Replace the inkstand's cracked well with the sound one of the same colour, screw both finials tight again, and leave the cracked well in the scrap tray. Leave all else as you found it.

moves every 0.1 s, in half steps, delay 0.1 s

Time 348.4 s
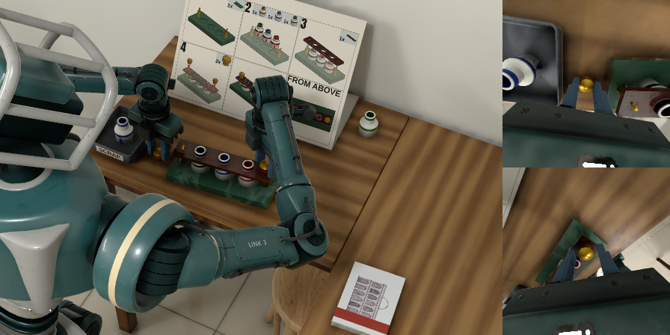C549 R514836539501600499560499420041e526803468 L453852560500600501585500448026e379796562

R500500500501438501500
R500500500501438501500
R499500499500438500500
R500500500500438500500
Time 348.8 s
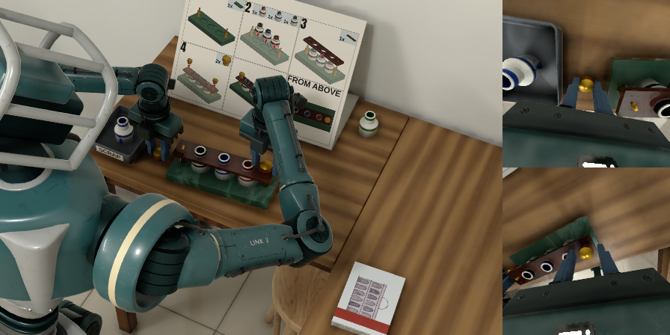C549 R514836539500600500589500455041e528801467 L453852560500600501585500448026e379796562

R500498500500438500500
R500498500500438500500
R500500500500438500500
R500500500500438500500
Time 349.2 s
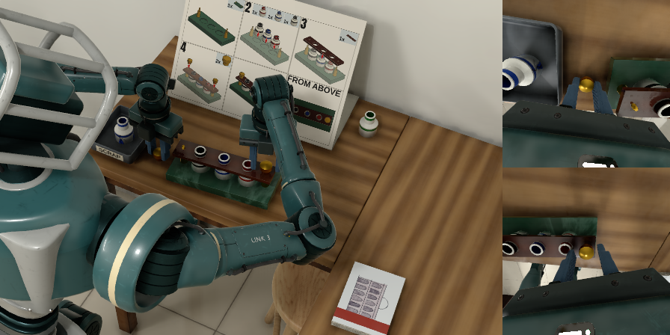C549 R513836539500600500600500500041e529799467 L453852560500600501585500448026e379796562

R500500500500438500500
R500500500501438499500
R500502500500438500500
R500500500500436500500
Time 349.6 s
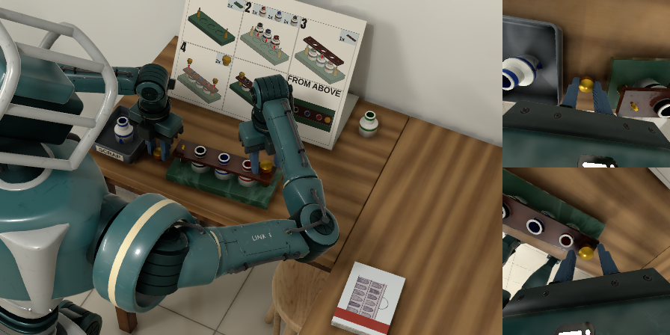C549 R513836539500600501589500545041e530797467 L453852560500600501585500448026e379796562

R500500500500452500500
R500500500501476501500
hold
R500500500500500500500
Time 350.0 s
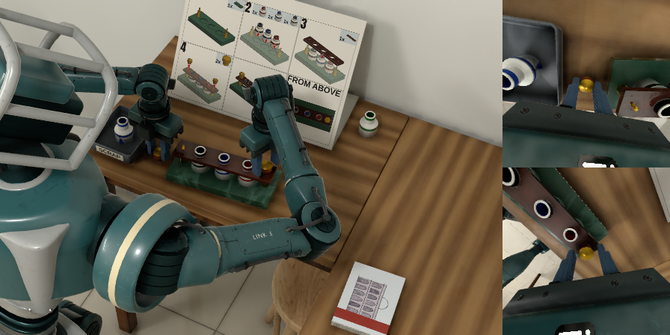C549 R513836539499600501577500564041e531796467 L453852560500600501585500448026e379796562

hold
hold
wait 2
R500500500500500500497
hold
